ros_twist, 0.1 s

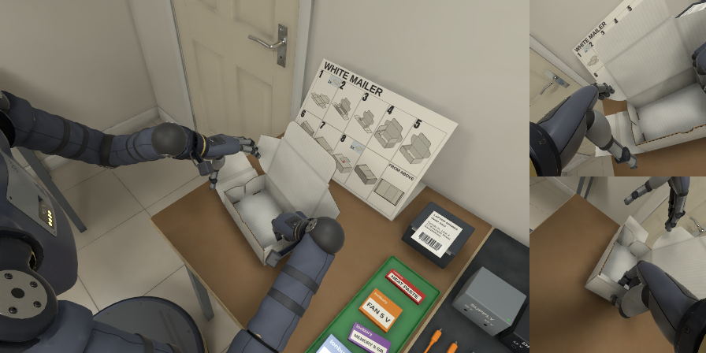R 519 -157 844, 3 3 -100, 6 100 3, 0, tips 16 38 121, 17 55 121, 6 46 60, -10 43 56, -22 41 51. L 506 48 938, 20 -3 -98, -98 -9 -20, 96, tips 15 26 115, 21 -117 117, 4 -118 119, -12 -117 115, -28 -114 95. Base. Camera 245 -478 1569, 37 55 -75, 84 -55 1

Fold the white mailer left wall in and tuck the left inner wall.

right_twist: {linear: {x: 0.000, y: 0.000, z: 0.000}, angular: {x: 0.00, y: 0.00, z: 0.00}}
right_gripper: {position: 0.000}
right_thumb: {thumb_x: 0.000, thumb_y: 0.000, thumb_z: 0.000}
right_index: {index_x: 0.000, index_y: 0.000, index_z: 0.000}
right_middle: {middle_x: 0.000, middle_y: 0.000, middle_z: 0.000}
right_ring: {ring_x: 0.000, ring_y: 0.000, ring_z: 0.000}
right_little: {little_x: 0.000, little_y: 0.000, little_z: 0.000}
left_twist: {linear: {x: 0.011, y: 0.075, z: 0.012}, angular: {x: -0.02, y: -0.07, z: -0.70}}
left_gripper: {position: 0.096}
left_thumb: {thumb_x: 0.000, thumb_y: 0.000, thumb_z: 0.000}
left_index: {index_x: 0.000, index_y: 0.015, index_z: 0.006}
left_middle: {middle_x: 0.000, middle_y: 0.000, middle_z: 0.000}
left_ring: {ring_x: 0.000, ring_y: 0.012, ring_z: 0.007}
left_little: {little_x: 0.000, little_y: 0.000, little_z: 0.000}
cmd_vel: {linear: {x: 0.000, y: 0.000}, angular: {z: 0.00}}
